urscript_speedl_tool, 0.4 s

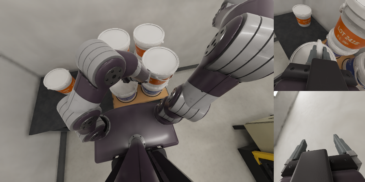R 397 51 514, 39 -61 69, 36 79 49, 94. L -121 521 354, -70 57 43, 53 0 85, 21. Base. Camera 901, 0 92 40, 100 0 0

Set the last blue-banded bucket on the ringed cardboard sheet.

speedl(in_tool([0.001, -0.001, 0.000, 0.00, 0.00, 0.00]), a=5) # right
rq_move(0) # right
speedl(in_tool([-0.015, 0.002, -0.010, 0.00, 0.00, 0.00]), a=5) # left
rq_move(255) # left
set_base([0.000, 0.000, 0.000])
